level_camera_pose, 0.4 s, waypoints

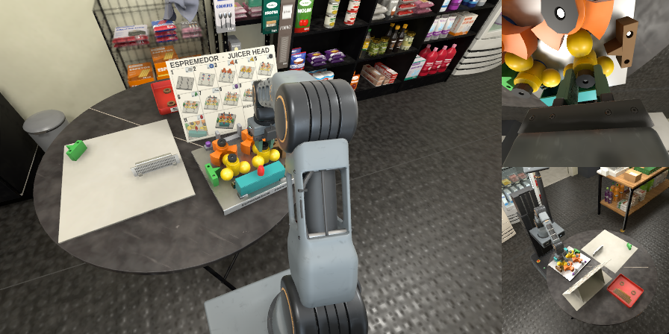R 43 550 584, 0 100 0, 91 0 41, 28. Base. Head -20 49. Camera 665, 0 75 66, 100 0 0
R511638396500600500591500541028 B500500500 E500500

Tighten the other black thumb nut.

R510638396500600500591500542039
